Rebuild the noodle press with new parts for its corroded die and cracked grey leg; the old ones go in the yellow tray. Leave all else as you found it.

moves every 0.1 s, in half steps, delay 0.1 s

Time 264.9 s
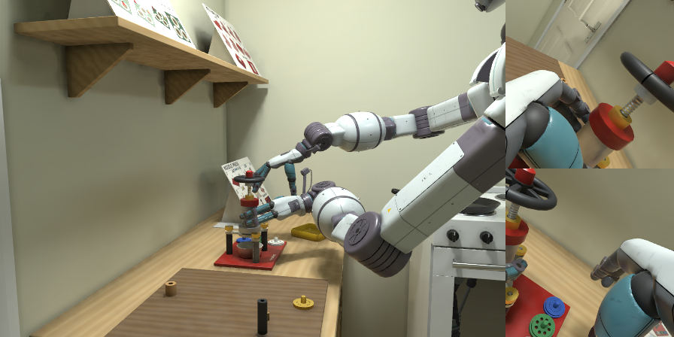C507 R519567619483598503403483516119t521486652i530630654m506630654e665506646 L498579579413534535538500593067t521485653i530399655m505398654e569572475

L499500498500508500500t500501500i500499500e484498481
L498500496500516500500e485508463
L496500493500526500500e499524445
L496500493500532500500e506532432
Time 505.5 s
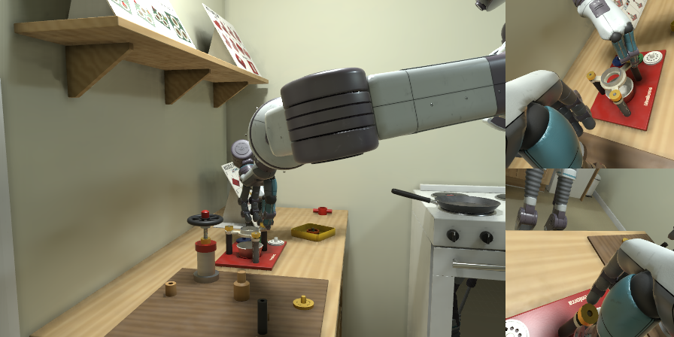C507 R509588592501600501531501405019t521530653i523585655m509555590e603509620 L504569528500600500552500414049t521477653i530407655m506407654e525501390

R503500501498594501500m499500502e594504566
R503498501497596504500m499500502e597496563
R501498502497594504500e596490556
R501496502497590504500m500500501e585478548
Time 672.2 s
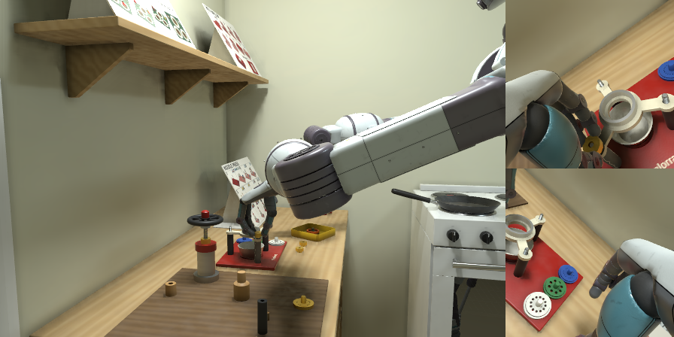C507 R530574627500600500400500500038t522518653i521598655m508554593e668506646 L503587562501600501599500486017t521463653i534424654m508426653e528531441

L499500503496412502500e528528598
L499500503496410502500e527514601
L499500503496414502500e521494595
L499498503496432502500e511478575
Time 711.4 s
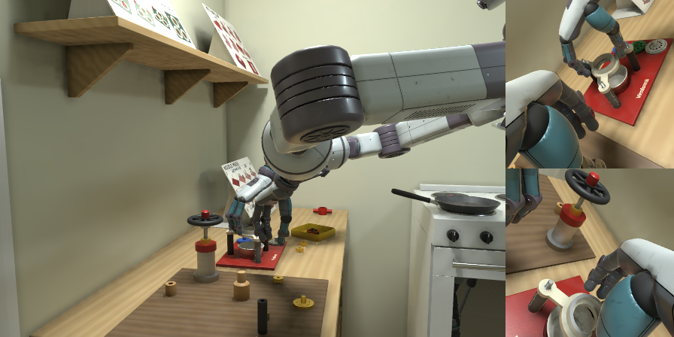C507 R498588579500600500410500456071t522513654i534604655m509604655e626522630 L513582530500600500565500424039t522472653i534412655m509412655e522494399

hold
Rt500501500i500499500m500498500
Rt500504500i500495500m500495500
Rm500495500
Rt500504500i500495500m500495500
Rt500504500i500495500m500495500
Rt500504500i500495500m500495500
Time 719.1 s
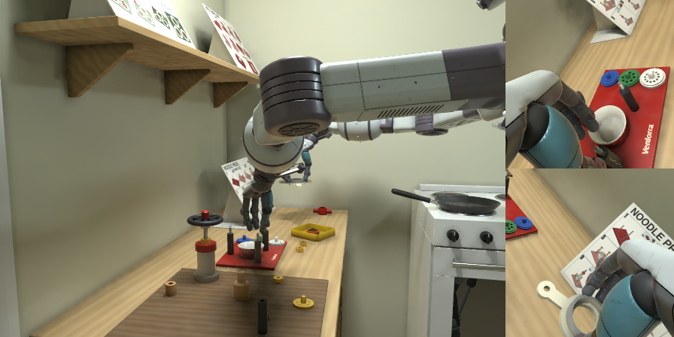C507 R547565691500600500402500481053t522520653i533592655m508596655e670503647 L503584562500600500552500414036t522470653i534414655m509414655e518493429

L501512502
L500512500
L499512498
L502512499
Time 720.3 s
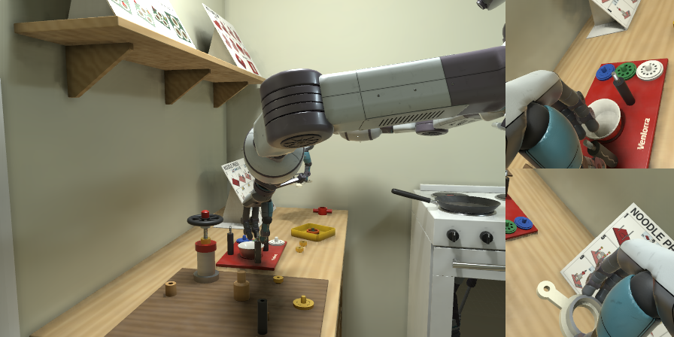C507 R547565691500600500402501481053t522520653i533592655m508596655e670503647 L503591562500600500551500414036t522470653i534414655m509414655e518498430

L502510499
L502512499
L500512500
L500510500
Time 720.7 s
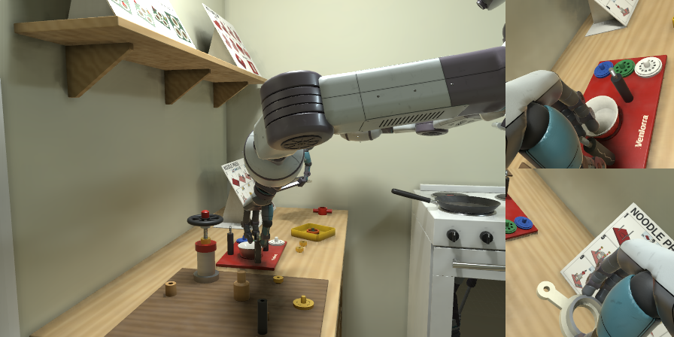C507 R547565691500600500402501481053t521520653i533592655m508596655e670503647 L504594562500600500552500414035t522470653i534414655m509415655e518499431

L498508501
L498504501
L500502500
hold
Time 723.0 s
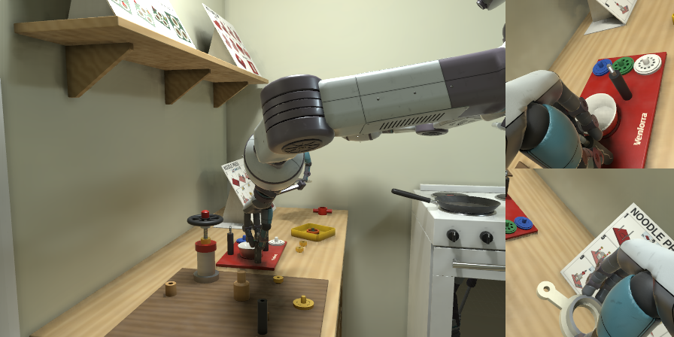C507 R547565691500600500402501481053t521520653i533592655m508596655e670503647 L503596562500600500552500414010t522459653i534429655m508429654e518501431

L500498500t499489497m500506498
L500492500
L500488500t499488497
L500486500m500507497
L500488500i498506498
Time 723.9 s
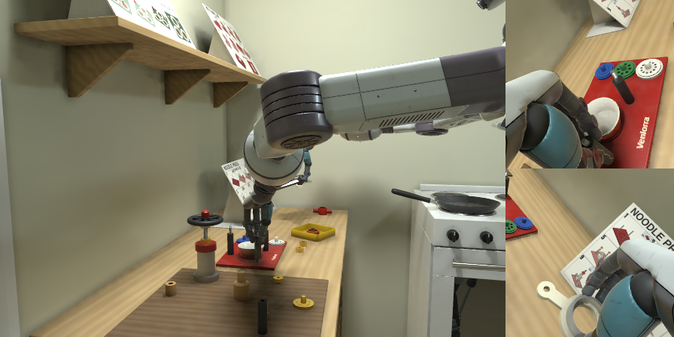C507 R547565691500600500402501481053t521520653i533592655m508596655e670503647 L503592562500600500551500414010t522459653i533429655m509429655e518498430

L502488499t499486496
L501488497m500508497
Ri499491498m501489496 L499488498i498507497
L500488500e498486501
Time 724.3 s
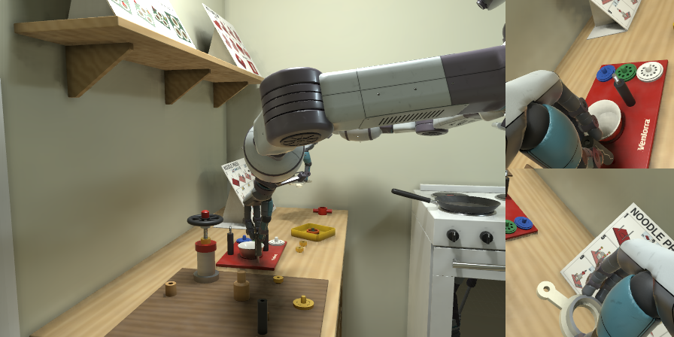C507 R547565691500600500402501481053t521520653i533592655m508596655e670503647 L504589562500600500551500414009t522459653i534429655m509429655e518497430

L500488500
L500486500
L500486500
L502488499
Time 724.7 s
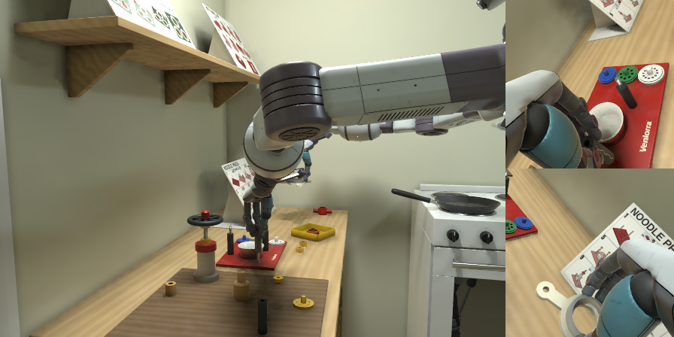C507 R547565691500600500402501481054t521519653i533591655m509595654e670503647 L503586562500600500551500414009t522459653i534429655m509429655e518495430

L501488497
L501488497
L500488500
L501488502
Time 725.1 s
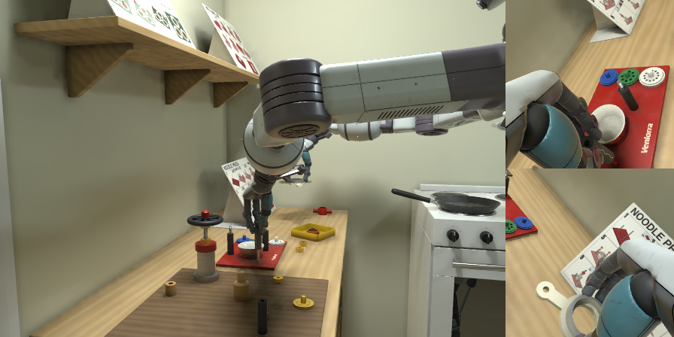C507 R546565691500600500402501481054t521519653i533591655m509595654e670503647 L503584562500600500552500414009t522459653i534429655m509429655e518494429

L500486500
L500486500
L500488500t498486496
L502488499
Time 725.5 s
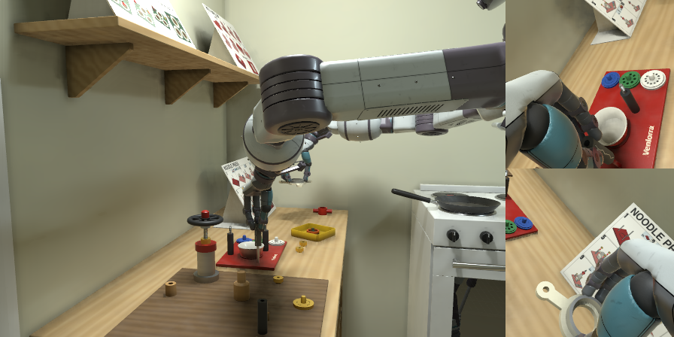C507 R547565691500600500402500481054t521519653i533591655m509595654e670503647 L503581562500600500552500414009t522459653i534429655m509429655e518492429

Rt502517498i499493499 L499488498
L499488498
L500488500
L501488502e499486503
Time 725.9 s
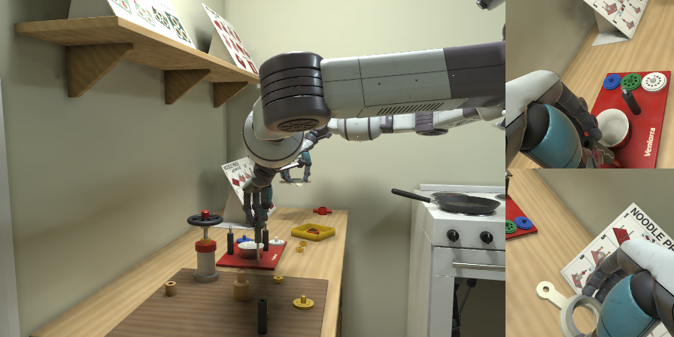C507 R547565691500600500402501481054t521519653i533591655m509595654e670503647 L503579562500600500552500414010t522459653i534430654m509429655e517491428

L500488500
L500486500
L500488500
L500488500
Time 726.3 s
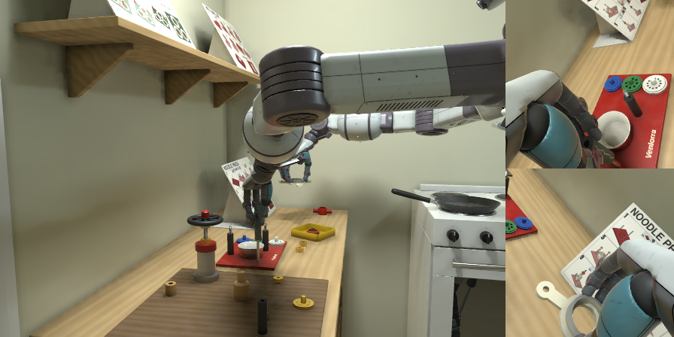C507 R547565691500600500402501481054t521519653i533591655m509595654e670503647 L503576562500600500552500414009t522459653i534430654m509429655e517489428

L502488499t498485495i499506498m499508496
L502488499
L501488502
L500490500
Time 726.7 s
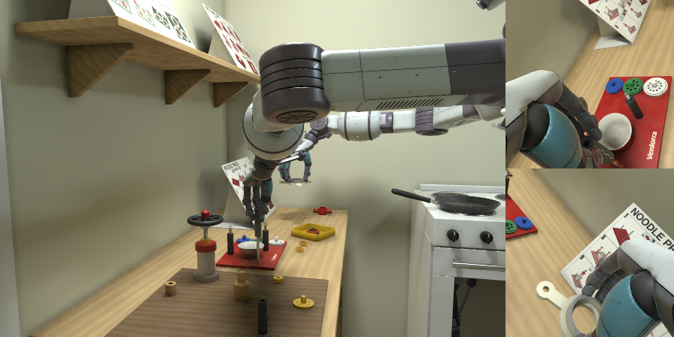C507 R547565691500600500402501481054t521519653i533591655m509595654e670503647 L503574562500600500552500414009t521459653i534430655m509429655e517487428

L500488500
L500488500
L500488500
L501488497
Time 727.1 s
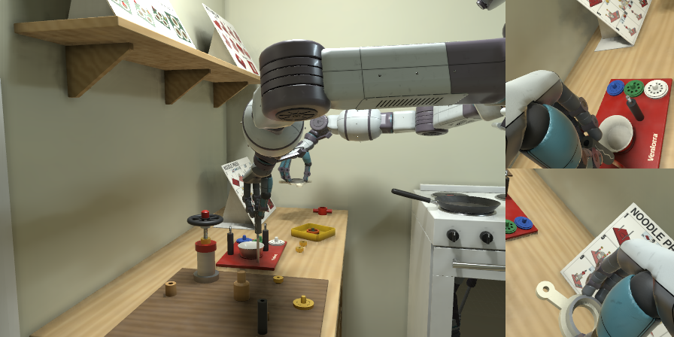C507 R547565691500600500402501481054t521519653i533591655m509595654e670503647 L503571562500600500551500414009t521459653i534430655m509429655e517486428

L499488498
Rt503518498m499489497 L500490500
L500494500
hold
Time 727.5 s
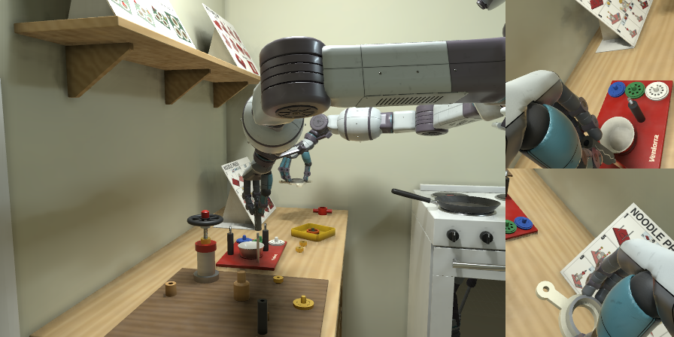C507 R547565691500600500402500481054t522519653i533591655m509595654e670503647 L503569562500600500552500414009t521459653i534430655m509429655e517485427

hold
hold
L515500508500502500500
Rt500517497i499492498 L536502518500506500500e500496518
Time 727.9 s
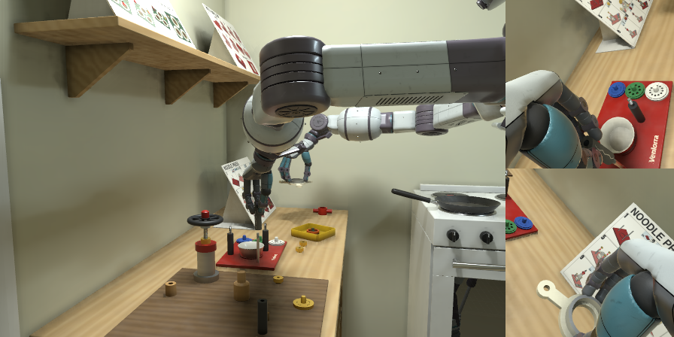C507 R547565691500600500402501481054t523519654i533592655m509595655e670503647 L504569562500600500551500414009t521459653i534430655m509429655e517485427

L555504528500508500500e499498530
L563504535500508500500e500502536
L567506540500508500500e500508540
L565502543500508500500e502506544
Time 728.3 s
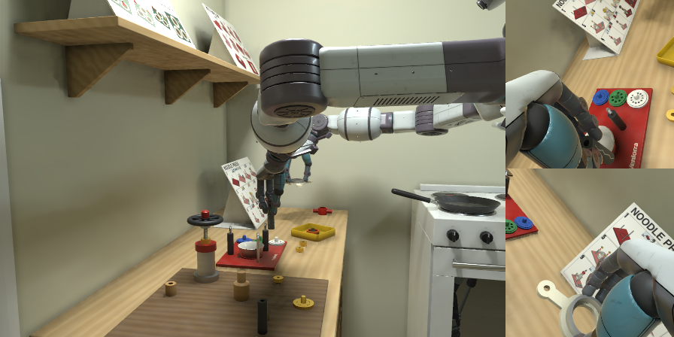C507 R547565691501600500402501481054t522519653i533592654m509595654e670504647 L515570568500600500547500412009t521459653i534430655m509429655e517485432

L561506545500508500500e503508550
L556508552500508500500e507510557
L549514560500508500500e508514563
L544514565500508500500e510514567
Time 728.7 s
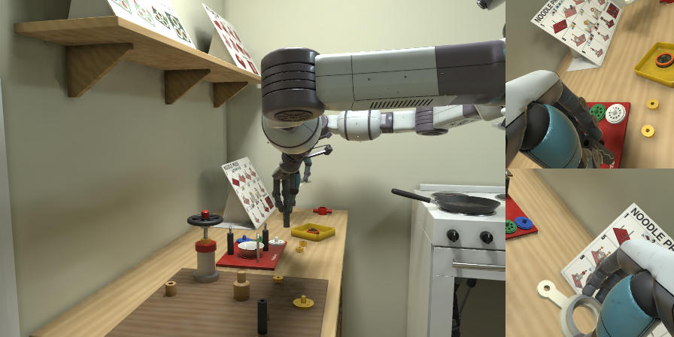C507 R546564691500600500402500481054t522519653i533592654m509595654e670503647 L529572581500600500541500409009t521459653i534430655m509429655e518488446

L543520566500508500500e512516568
L541516567501508502500e516514566
L541514567503508501500e518514565
L540516565502508499500
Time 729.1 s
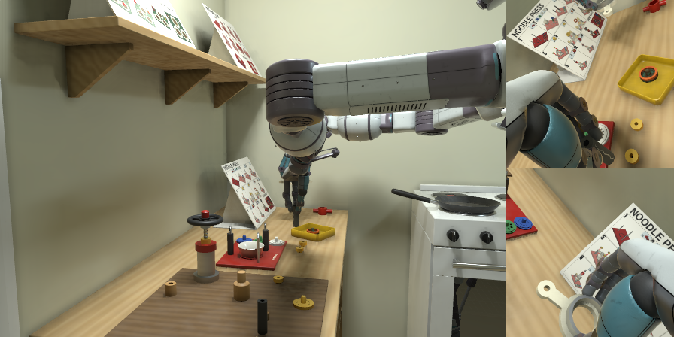C507 R546564691500600500402501481054t522519653i533592654m509595654e670503647 L538576595500600500535500406009t521459653i534430655m509429655e521491461

L539518568500508500500
L540516569501510502500
L541516567501508502500e527514567
L540516565502508499500e528510564
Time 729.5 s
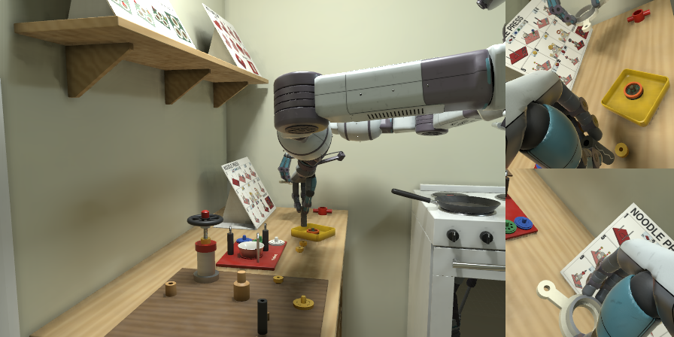C507 R547565691501600500402501481054t522519653i533592654m509595654e670503647 L546579609500600499529499404009t521459653i534430655m509429655e527495476

L538514566502508499500
L538516566501508502500e535538559
L537518569501508502500e538566552
L535520568503508501500e542580548
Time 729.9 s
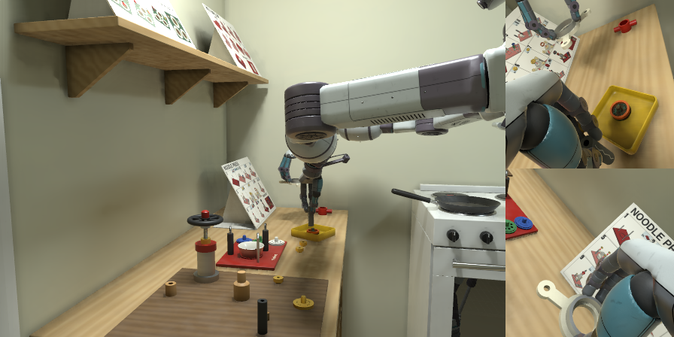C507 R547565691500600500402501481054t522519653i533592654m509595654e670503647 L553582622500600499524499403009t521459653i534430655m509429655e532498486

L529522557503508501500e542576539
R500496500499500503500t499517498 L522520543503506501500e537562528
L514522522e525550514
R502500499500500500500 L505522506e515540503
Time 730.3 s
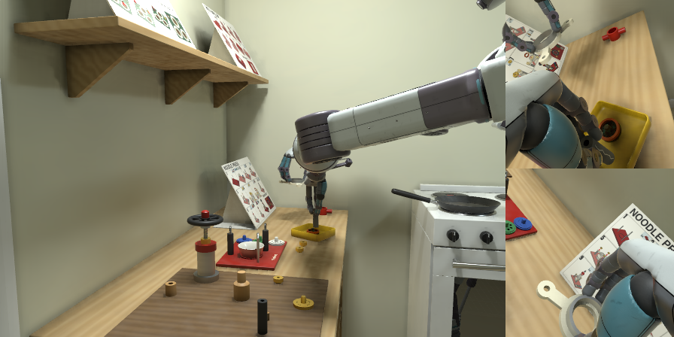C507 R547565691500600500402500481054t521519653i533591654m509595654e670503647 L559587633501600500519500402009t521459653i534430655m509429655e541513495

L499512498501500502500e505522497
R499498498 L499504498
hold
L500500500
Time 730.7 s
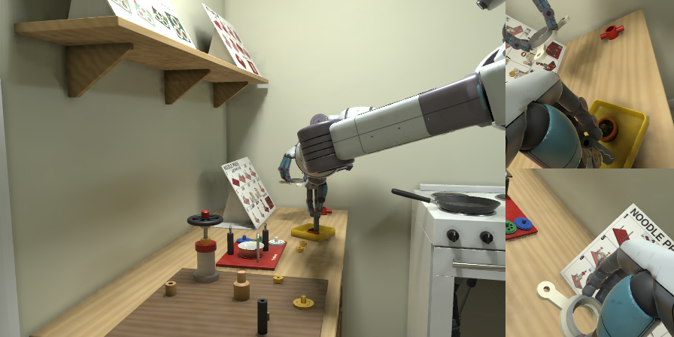C507 R546565691500600500402500481054t521519653i533591654m509595654e670504647 L559589633500600500519500402009t521459653i534430655m509429655e543518495

hold
hold
hold
L497504499
L496508497
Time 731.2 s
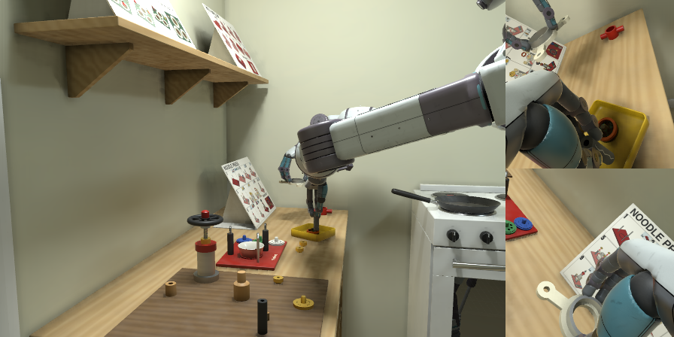C507 R547565691500600500402500481054t521519653i533591654m509595654e670504647 L559590633500600500519500402009t521459653i534430655m509429655e543518495

Rt502518498 L496510497
L497510499
L499512498e506518499
L500512500e508524498
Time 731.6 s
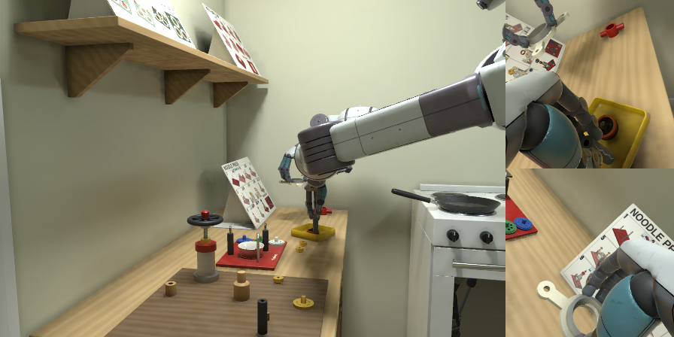C507 R547565691500600500402500481054t521519653i533591654m509595654e670504647 L559592633500600500519500402009t521459653i534430655m509429655e543521495

L500512500e508522498
L500510500e508520498
L499510498e507518496
L499510498
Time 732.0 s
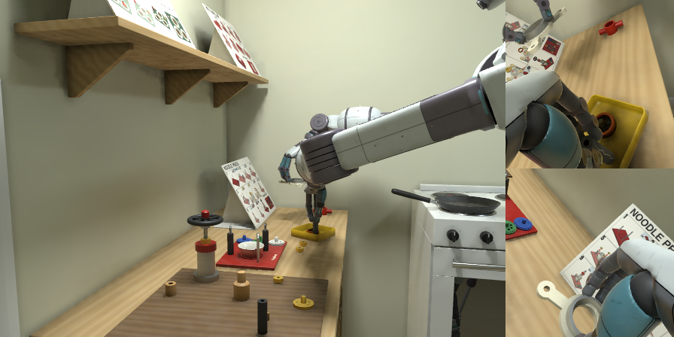C507 R547564691500600500402500481054t522519653i533591654m509595654e670503647 L559594633500600500519500402009t521458653i534430655m509429655e545524494

L502510499
L502508499
L502506499
L500504500t500486496m499509496
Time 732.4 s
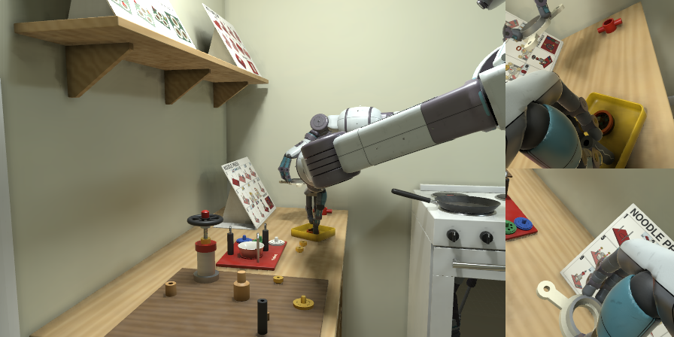C507 R547565691500600500402500481054t522519653i533591654m509595654e670503647 L559596633500600500519500402009t521459653i534430655m509429655e545526494

L500504500
L498504501
L498504501
hold
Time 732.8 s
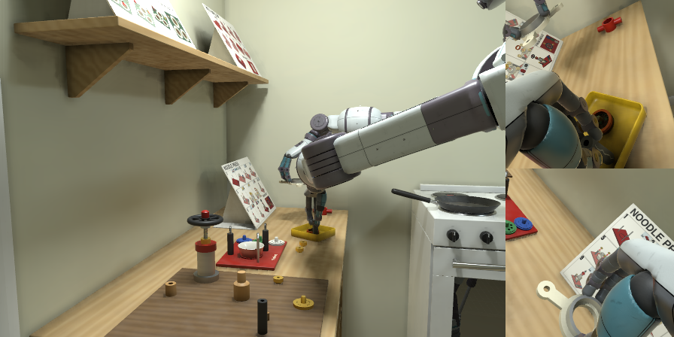C507 R547565691500600500402500481054t522519653i533591654m509595654e670503647 L559597633500600500519500402009t521458653i534430655m508429655e546527494

L500502500
L500502500
L499504498
L499504498
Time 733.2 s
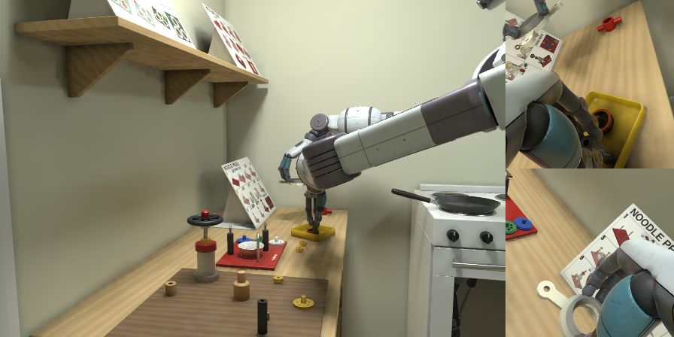C507 R547565691500600500402500481054t522519653i533591654m509595654e670503647 L559598633500600500519500402009t521458653i534430655m508429655e546527494

hold
L502504499
hold
L500500500
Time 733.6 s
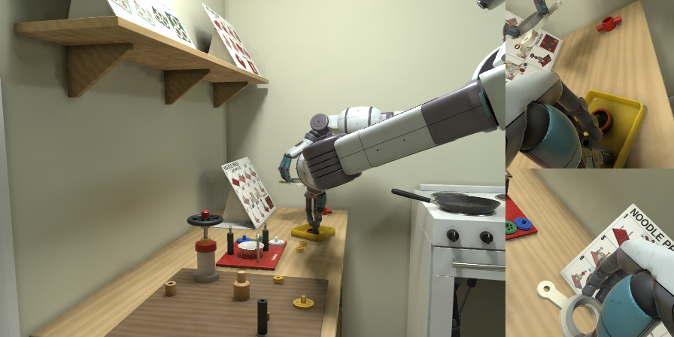C507 R547564691500600500402500481054t522519653i533591654m509595654e670503647 L559598633500600500519500402009t521459653i534430654m508429655e546527494

hold
hold
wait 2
L500500500
hold
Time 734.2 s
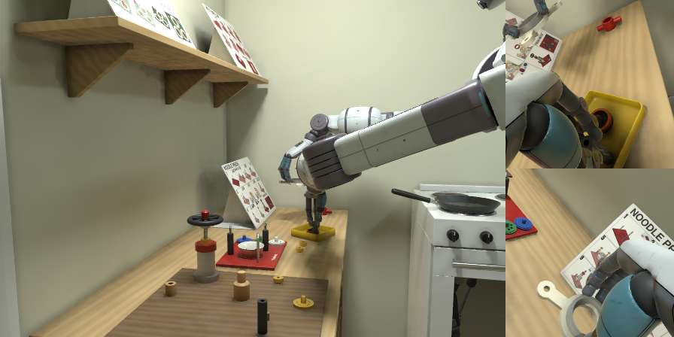C507 R547565691500600500402500481054t522519653i533591654m509595654e670503647 L559598633500600500519500402009t521459653i534430655m508429655e546527494

hold
Lt499490497i499504499m500506498
Lt500496499i500501499m500502499
Lt500501500i500499500m500500499
Lm500499500
Lt500501500i500499500
Lm500499500
Lt500503500i500497500m500497500
Lt500507500i500491500m500491500
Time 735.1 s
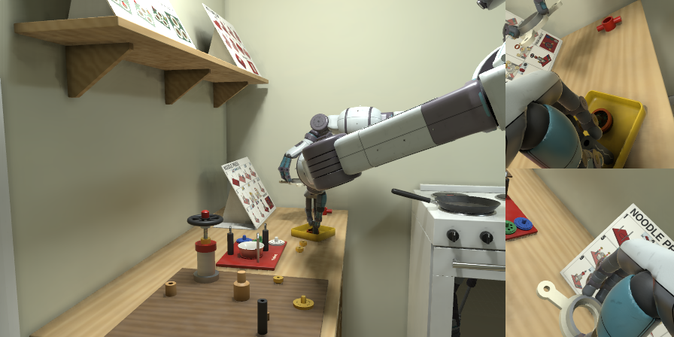C507 R547565691500600500402500481054t522519653i533591654m509595654e670503647 L559598633500600500519500402013t521461653i534427655m508427655e546527494

Lt500509500i499488500m500488500
Lt500510500i499488500m500488500
Lt500505500i500493500m500493500
hold
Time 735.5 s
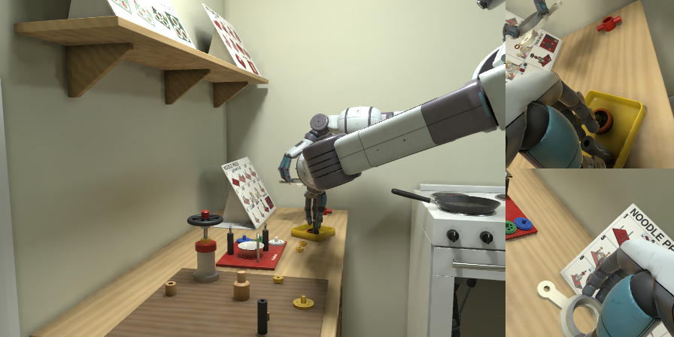C507 R547565691500600500402500481054t522519653i533591654m509595654e670503647 L559598633500600500519500402038t521472653i533413655m508413655e546527494

Lm501500500
Lt500499500
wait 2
L500476500t500501500
L501452497i500499500m500499500
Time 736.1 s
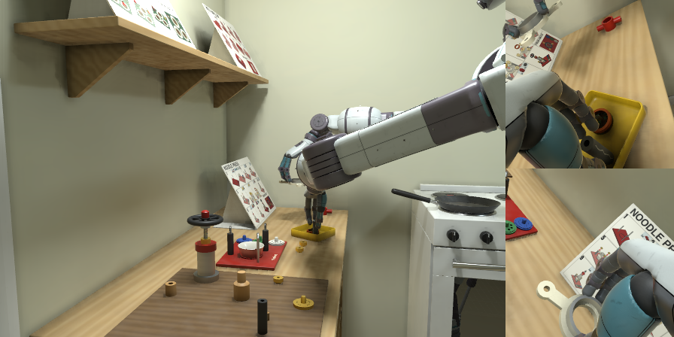C507 R547565691500600500402500481054t522519653i533591654m509595654e670503647 L559598633500600500519500402038t521471653i534413655m509413655e546527494

L496432488
L491430473499498498500
L480448447499494498500e460474453
L472472422499490498500e454484432
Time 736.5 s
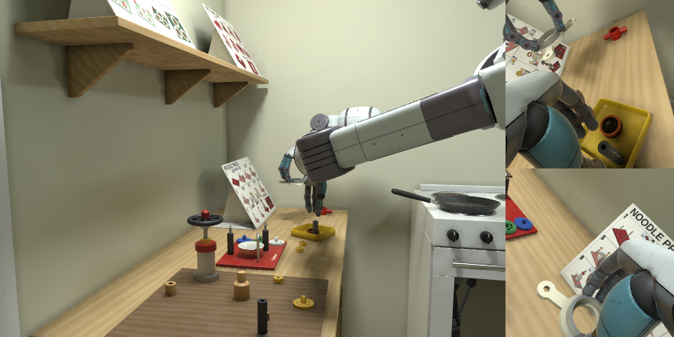C507 R547565691500600500402500481054t522519653i533591654m509595654e670503647 L557584629500600500520500402040t521472653i534412655m509412655e542522491

L467486409499488498500e454494418
L463486406499488498500
L461484406497488499500
L462486407497488499500
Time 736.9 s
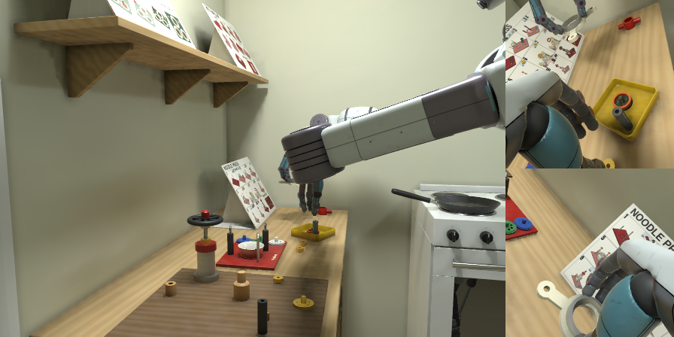C507 R546565691500600500402500481054t522519653i533591654m509595654e670503647 L550580610500600501528501404040t521472653i534412655m509412655e532520474

L463488406497488499500e469492413
L465490405497490499500e472490411
L467494405497490499500e479492410
L469498404499488498500e485496409
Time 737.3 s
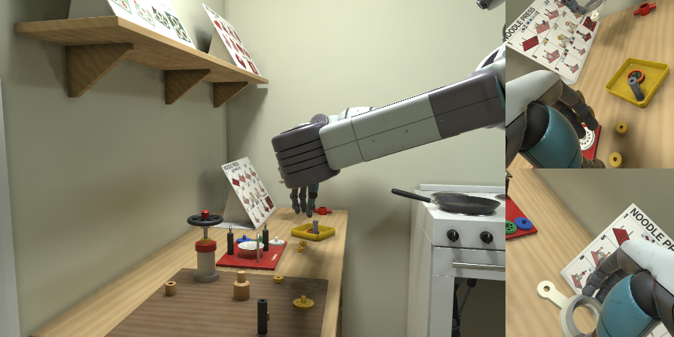C507 R547564691500600500402500481054t522519653i533591654m509595654e670503647 L542577588500600500537500407040t521472653i534412655m509412655e525519450

Rt500517498 L471500403499488498500e488498405
L471500400498488501500e490498406
L473500399498488501500e494496404
L474502401497488499500e500494403
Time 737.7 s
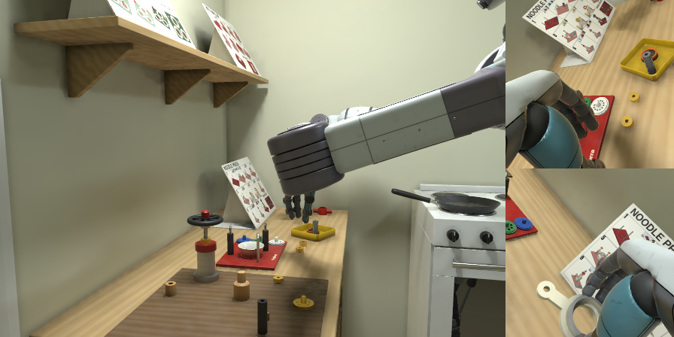C507 R547565691500600500402500481054t521519653i533591654m509595654e670504647 L536577567500600500545501411040t521472653i534412655m509412655e523519430

L474502401497488499500e505494403
L475502403499490498500e507492404
L475502403499490498500e510492405
L473498404497488499500e515488407
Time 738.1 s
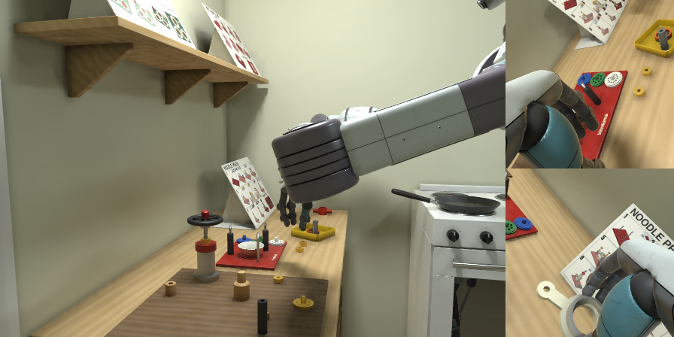C507 R547565691500600500402500481054t521519653i533591654m509595654e670504647 L530577546500600500552500415040t521472653i534412655m509412655e525518409

L475498403497488499500e520486407
L477500402500488500500e523484405
L478502399500488500500
L478500399497488499500
